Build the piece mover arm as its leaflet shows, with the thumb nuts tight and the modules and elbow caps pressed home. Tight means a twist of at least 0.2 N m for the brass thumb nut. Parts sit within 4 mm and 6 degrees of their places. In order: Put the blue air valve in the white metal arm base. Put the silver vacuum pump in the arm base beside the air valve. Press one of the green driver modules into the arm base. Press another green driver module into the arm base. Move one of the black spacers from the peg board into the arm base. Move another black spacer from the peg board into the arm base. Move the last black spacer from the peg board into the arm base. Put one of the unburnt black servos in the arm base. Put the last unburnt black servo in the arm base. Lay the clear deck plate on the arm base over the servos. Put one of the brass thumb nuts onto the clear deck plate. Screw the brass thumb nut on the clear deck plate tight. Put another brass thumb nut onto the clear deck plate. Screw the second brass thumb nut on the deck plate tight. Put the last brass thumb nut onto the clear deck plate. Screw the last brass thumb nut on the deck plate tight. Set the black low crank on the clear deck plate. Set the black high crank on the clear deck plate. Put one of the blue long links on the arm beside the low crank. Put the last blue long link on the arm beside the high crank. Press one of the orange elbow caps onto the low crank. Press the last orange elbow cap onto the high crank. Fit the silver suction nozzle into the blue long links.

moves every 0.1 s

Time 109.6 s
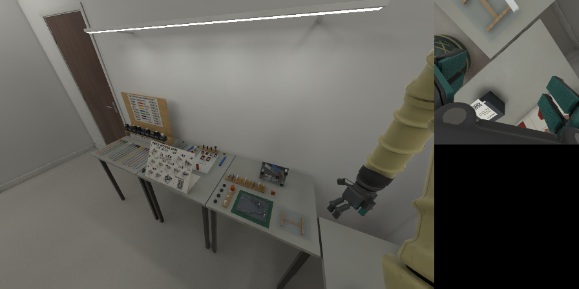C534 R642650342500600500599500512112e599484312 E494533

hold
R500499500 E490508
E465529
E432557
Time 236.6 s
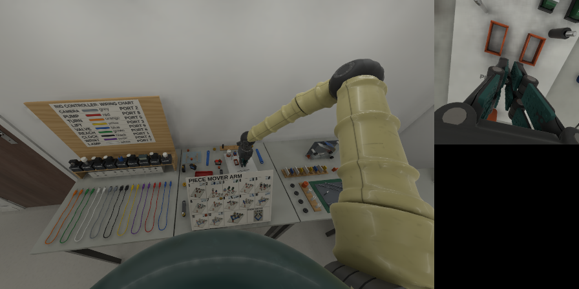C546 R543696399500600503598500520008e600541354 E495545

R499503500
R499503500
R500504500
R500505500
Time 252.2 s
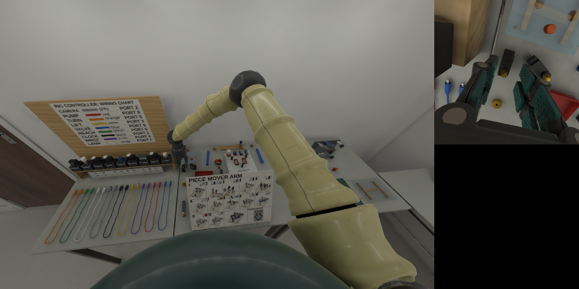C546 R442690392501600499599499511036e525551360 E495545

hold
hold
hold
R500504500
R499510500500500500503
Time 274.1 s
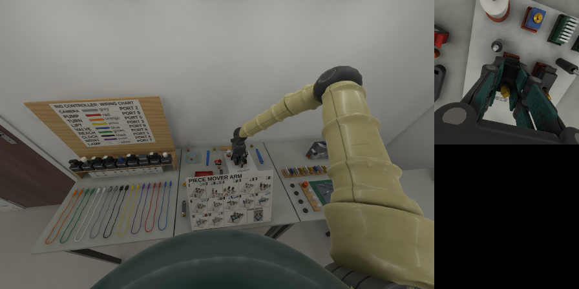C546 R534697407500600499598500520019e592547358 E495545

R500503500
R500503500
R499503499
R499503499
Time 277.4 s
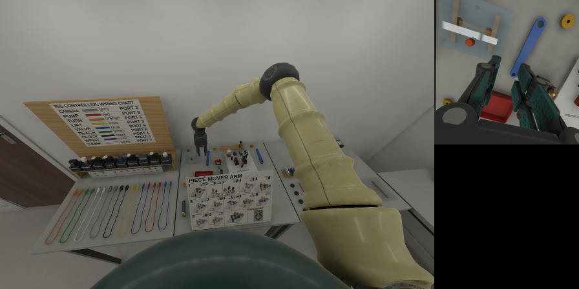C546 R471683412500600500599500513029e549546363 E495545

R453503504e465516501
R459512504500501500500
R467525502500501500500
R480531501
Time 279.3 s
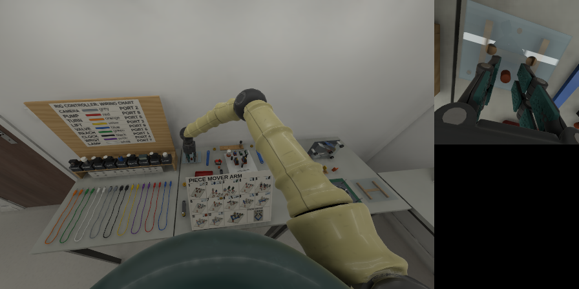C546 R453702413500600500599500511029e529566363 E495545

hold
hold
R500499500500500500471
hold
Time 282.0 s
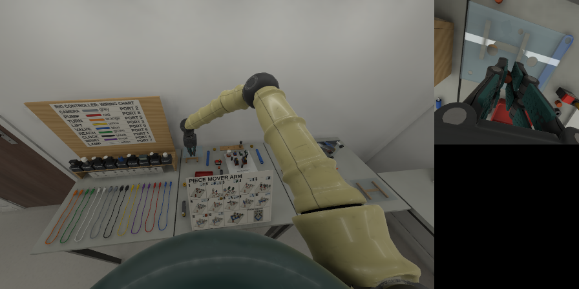C546 R458684413500600501599500512009e537551363 E495545

R519492500500487500500
R516499501500484500500
R516500501499483500500e520504502
R516500500499482500500
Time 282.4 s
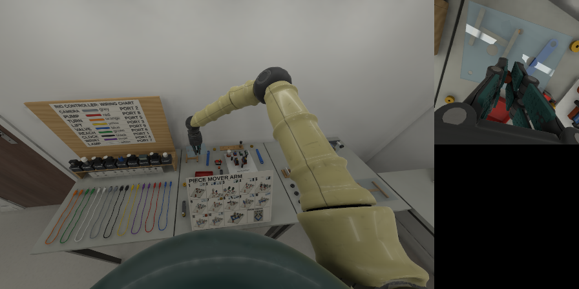C546 R466681413500600500594500534009e546549363 E495545

R515499500500482500500
R515498500501482500500
R514499499500482500500e518502501
R515499500500482499500
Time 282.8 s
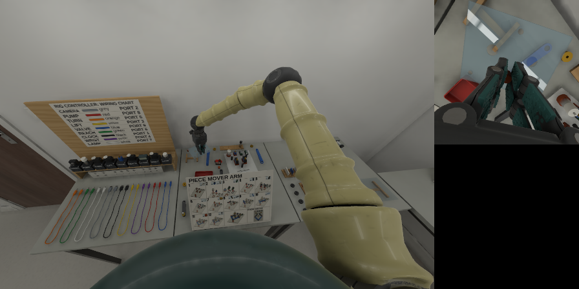C546 R471681413500600500583500556009e554549364 E495545

R515499500500482499500
R515499500500482500500e518503500
R514499500500483500500
R515500500500483500500
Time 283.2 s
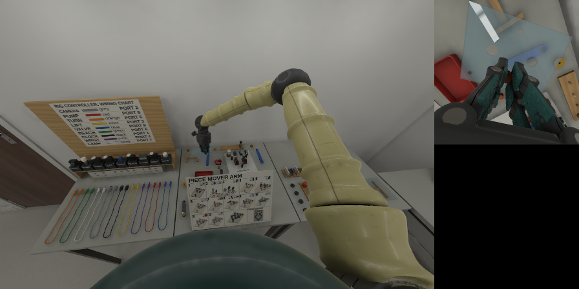C546 R479681414500600500562500578009e561550364 E495545

R515499500500482500500
R515500499500482500500e519504499
R516499500500482500500
R516500500499482500500
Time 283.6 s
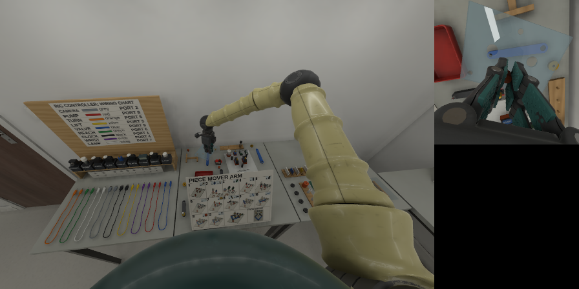C546 R486680414500600500538500592009e569551364 E495545

R516499501500482500500
R515500500500482500500
R514499500500483500500e517504498
R514499499500483500500
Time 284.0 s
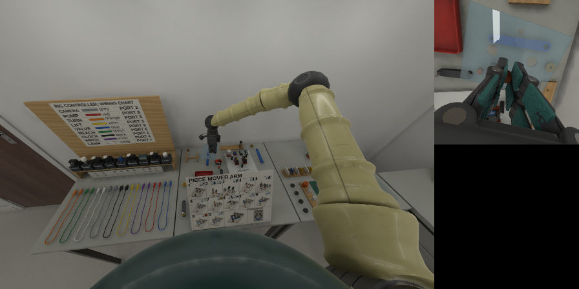C546 R492680414500600500514500599009e576552363 E495545

R515500500500482500500
R514500500500482500500
R515499500500482500500
R515499500500482500500e517504497
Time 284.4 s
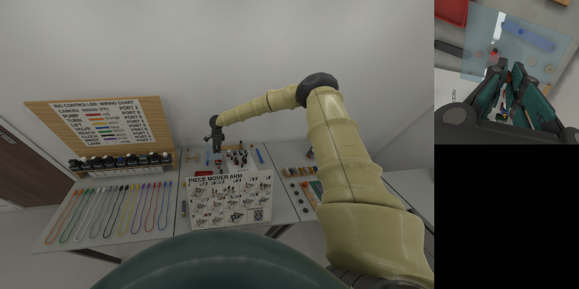C546 R499680414500600500483500599009e582552362 E495545

R515499500500482500500
R515500500500483500500
R512499500500484500500
R507499500500490500500
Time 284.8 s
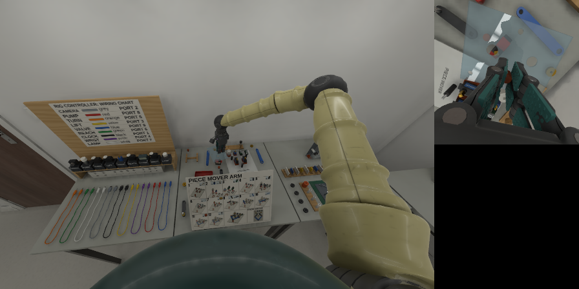C546 R505680414500600500458500591009e588554361 E495545

hold
hold
hold
R506499499500492500500
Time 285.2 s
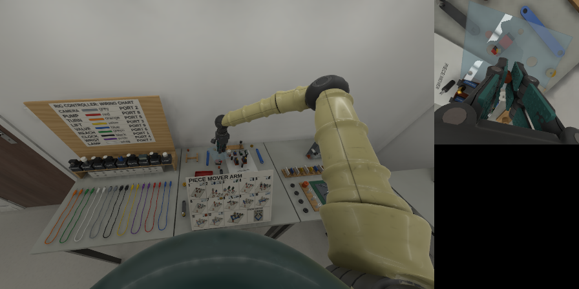C546 R506680415500600500456500590009e589554360 E495545

R513499499500484500500e514504497
R516499500500482500500
R516500500500482500500
R514500499500482500500
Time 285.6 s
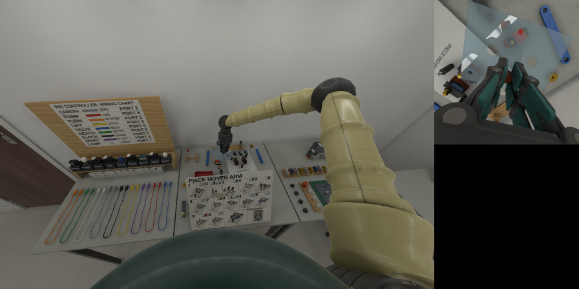C546 R512681414500600500434500575009e595555359 E495545

R514499499500482500500e515503495
R514498499500482500500
R515499499500482500500
R515499500500482500500
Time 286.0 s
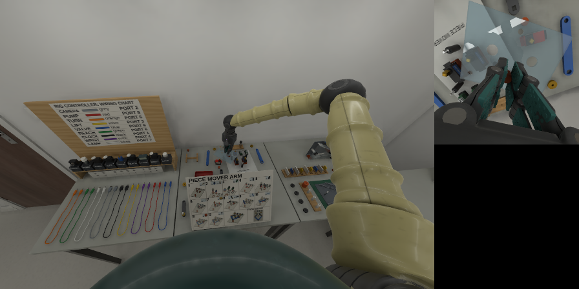C546 R519680414500600500416500554009e601555357 E495545

R515499500500482500500e514504495
R515499500500483500500
R515500500500483500500
R515500501500482500500
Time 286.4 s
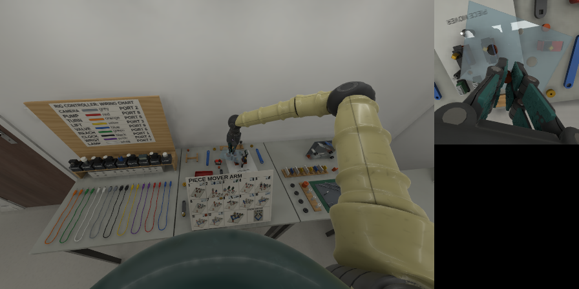C546 R525680414499600500405499532009e607556355 E495545

R514500501500482499500e512505495
R513500500500482499500
R514500500500482500500
R515499500500482500500
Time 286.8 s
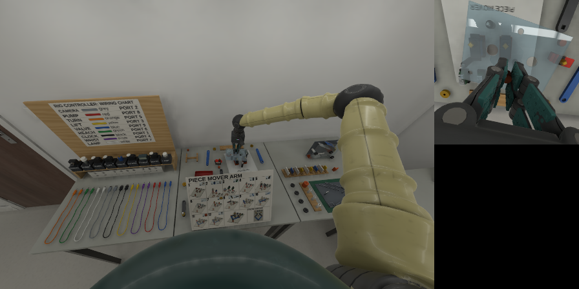C546 R532680415500600500400500501009e612558352 E495545

R515501499500483500500
R516505499500488500500
R516509500499493500500e511508496
R510512500500496500500
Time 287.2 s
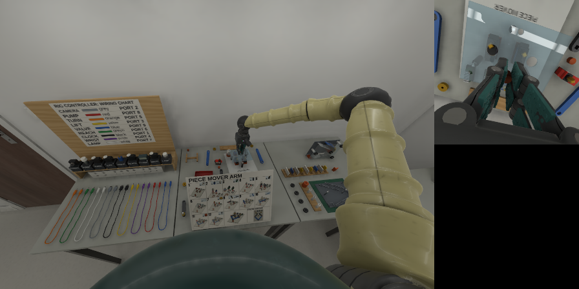C546 R539683415500600499402500482009e617560350 E495545

R504513500
R500509500
R499503500
R499502499
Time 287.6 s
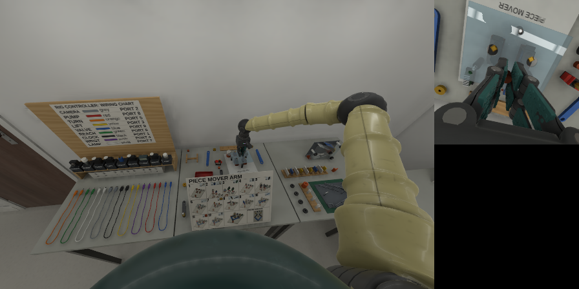C546 R540688415500600500402500481009e617563351 E495545

R499502499
R499502500
R500501500
R500501500
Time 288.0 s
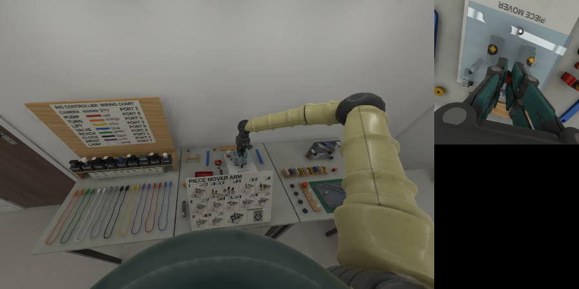C546 R540689415500600500402500481009e616564351 E495545

hold
hold
hold
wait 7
R499501499
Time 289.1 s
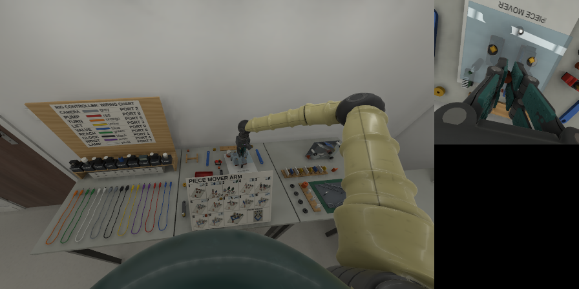C546 R540689415500600500402500481009e616564351 E495545

hold
R499500499
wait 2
R499500500
R500501500
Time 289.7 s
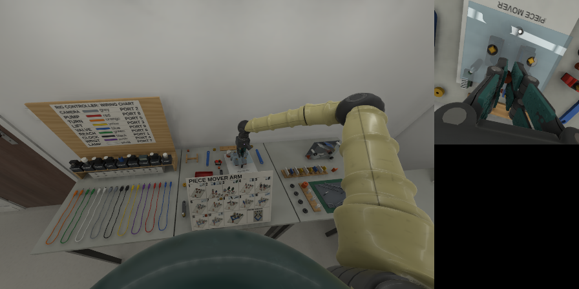C546 R540690415500600500402500481009e616564351 E495545

R500502500
R500502500
R499503500
R499503500
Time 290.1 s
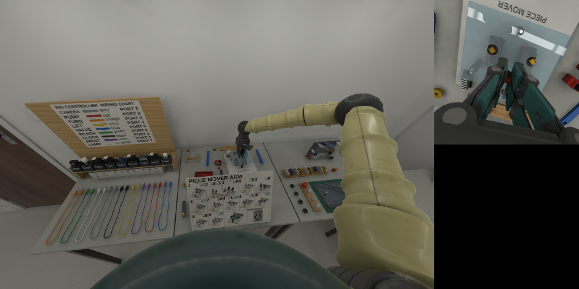C546 R540691415500600500402500481009e616565352 E495545

R499503499
R499502499
R499502499
R499502500
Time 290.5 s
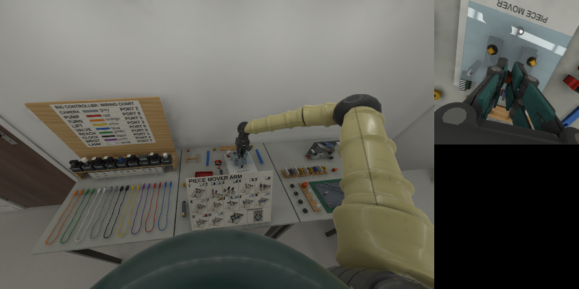C546 R540692415500600500402500481009e615565352 E495545

R499502500
R500502499
R500503499
R500503499
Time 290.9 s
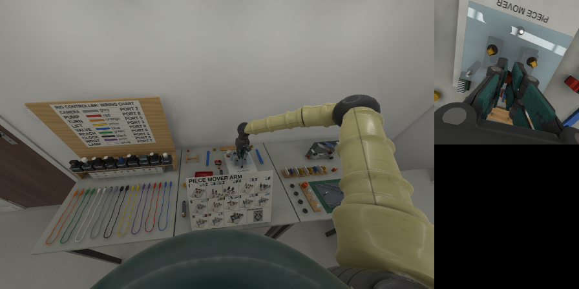C546 R540694415500600500402500481009e615566352 E495545

R500503499
R500503500
R500499500
hold
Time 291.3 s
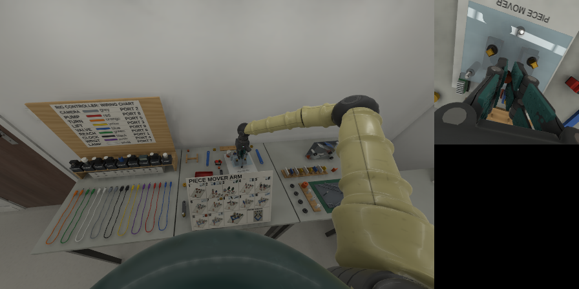C546 R540694415500600500402500481009e615566352 E495545

hold
R499500499
hold
hold
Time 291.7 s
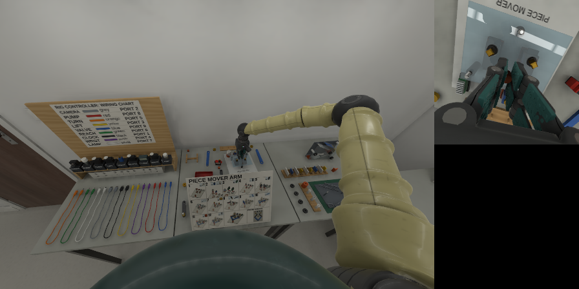C546 R540694415500600500402500481009e615566352 E495545

R500500500499500500515
R500499500499500500507
hold
hold
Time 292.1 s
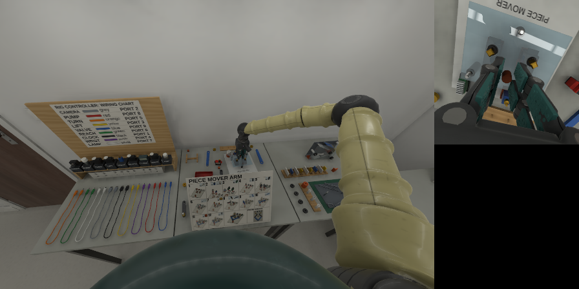C546 R540694415500600499402500480015e615566352 E495545

hold
hold
R500499500
R500492500
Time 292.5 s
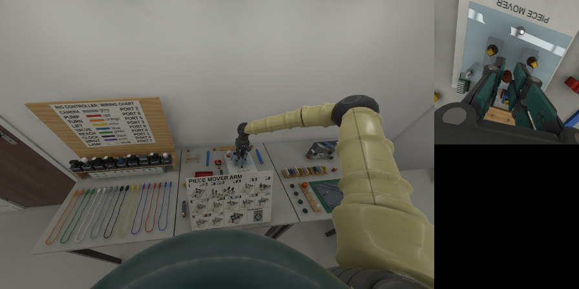C546 R540694415500600499402500480016e615566352 E495545

R500482501
R503477505500504500500
R507478509500509500500
R510486512500513500500e505496497
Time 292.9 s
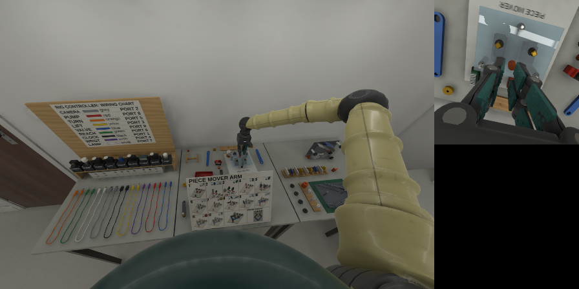C546 R542685417500600500401500487016e616561351 E495545

R510493513500516500503
R511499513500518500500
R511500513500518500504
R511500512500517500500e501503500
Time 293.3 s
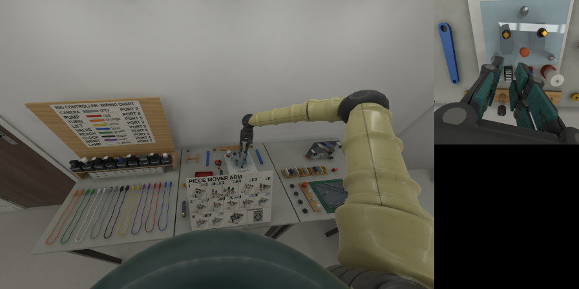C546 R547684424499600499401499516021e617561351 E495545

R511499511500517499500
R512500512500517499500
R510500512500517500504
R510499512501517500500e501503500
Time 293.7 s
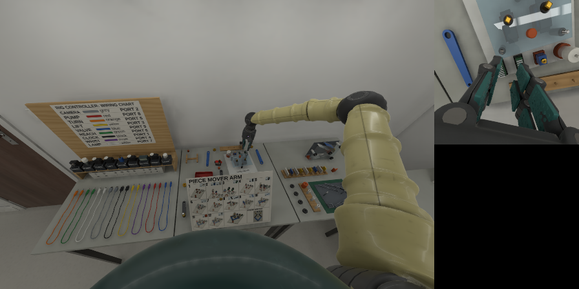C546 R552685429499600499409500542025e616562351 E495545

R511499511501517500500
R512500512500518500500
R511500513500517500505
R510500513500517500500
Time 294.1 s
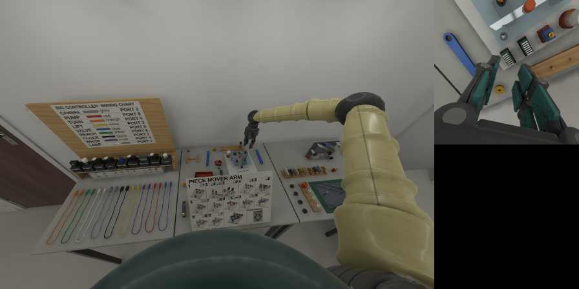C546 R556685434499600499421500562030e616563351 E495545

R511500512500518499500
R511500511500518499500e498504501
R510500512500517500504
R510501512500517500500
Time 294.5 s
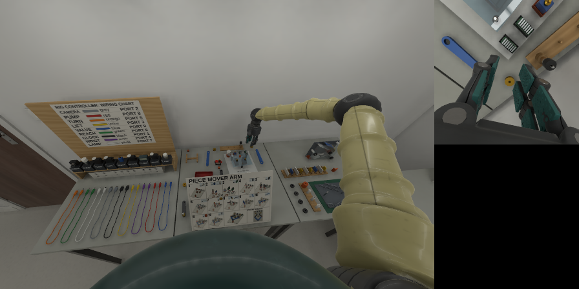C546 R562684440499600499444500583034e615564352 E495545

R510501512501517500500
R510504511501517500500
R509507510500517500500
R508510509500517499500
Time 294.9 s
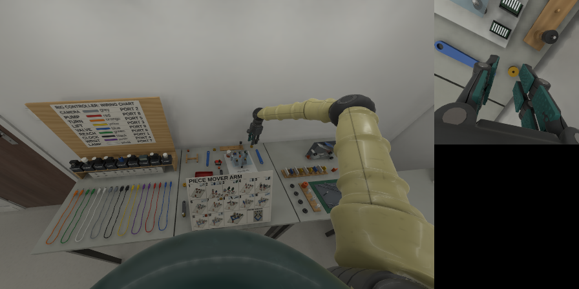C546 R566687445499600499467500595034e612566353 E495545

R506513507500517499505e495511503
R504515505500514500500
R504516504501510500500
R503516503501505500497
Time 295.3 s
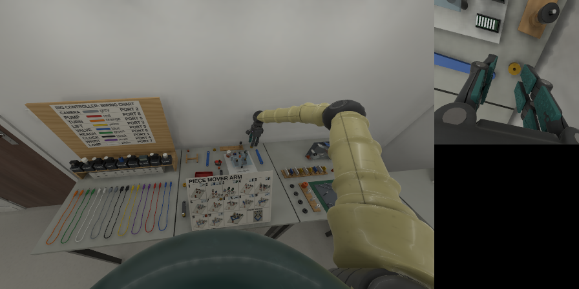C546 R568694448499600500486500599039e610572355 E495545

R503514503
R502509502
hold
hold
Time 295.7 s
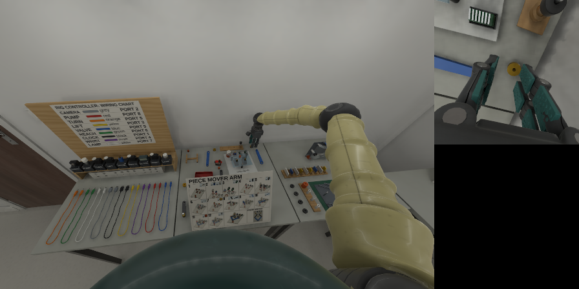C546 R569698448499600500486500599036e609575355 E495545

hold
hold
hold
R499500500
R499501501
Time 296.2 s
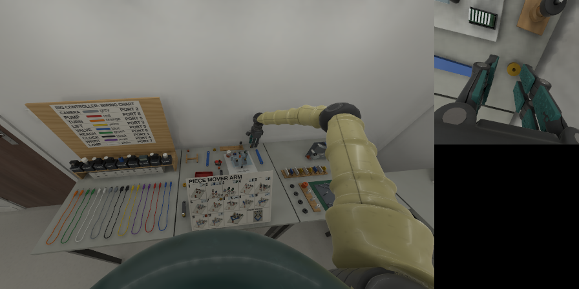C546 R569698449499600500486500599036e609575355 E495545

R499502502
R499503502
R499504503
R498504503
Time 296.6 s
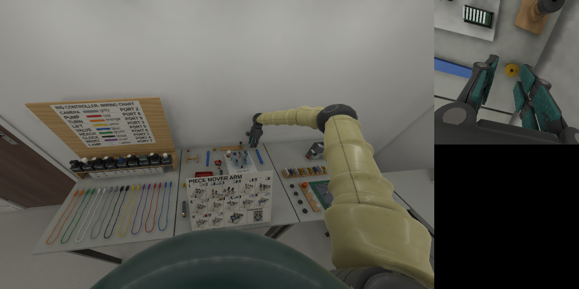C546 R569699450499600500486500599036e607576356 E495545

R498504503
R499503503
R500503503
R500504503500500499500
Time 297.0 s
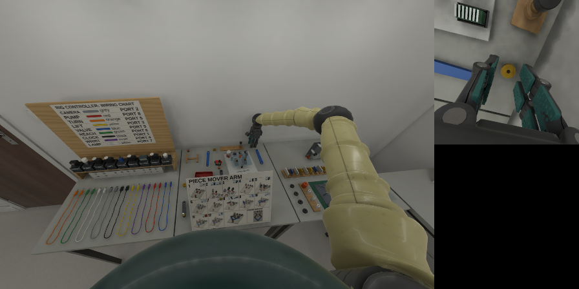C546 R568701451499600500486500599036e605578357 E495545

R499504503
R498504503
R499504502
R499505500
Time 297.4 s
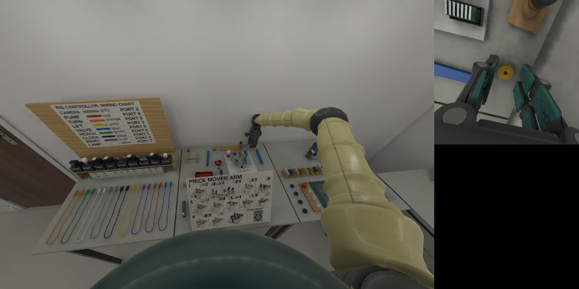C546 R568703452500600500486500599036e603580357 E495545

R499505500
R500505500
R500503500
R500502500
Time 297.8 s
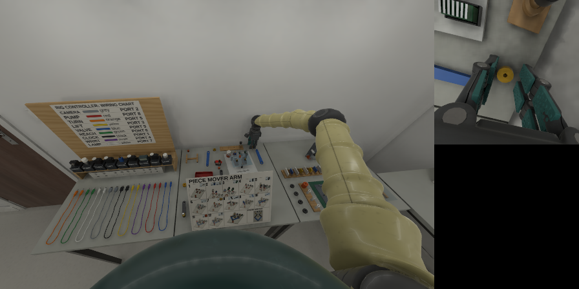C546 R568705452500600500486500599036e602582358 E495545

hold
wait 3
R500500499
R500500498
R500501498
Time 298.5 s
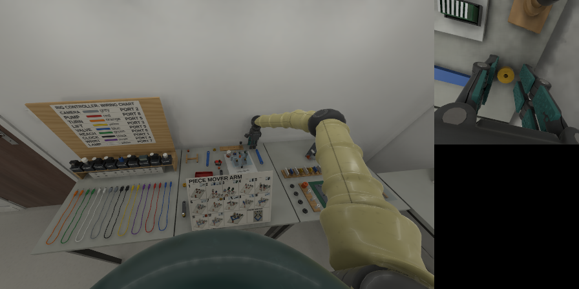C546 R568706452500600500486500599036e603582358 E495545

R499502499
R499503499
hold
R500501500
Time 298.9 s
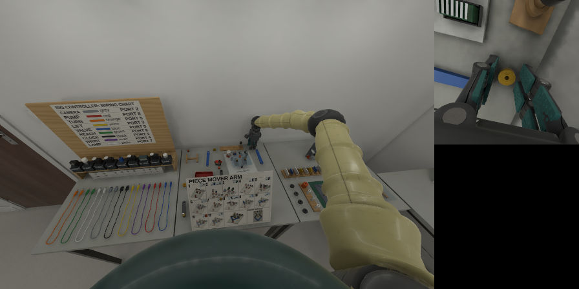C546 R568707452500600500486500599036e602583358 E495545

R500501500
R500502500
R499502499
R500499500
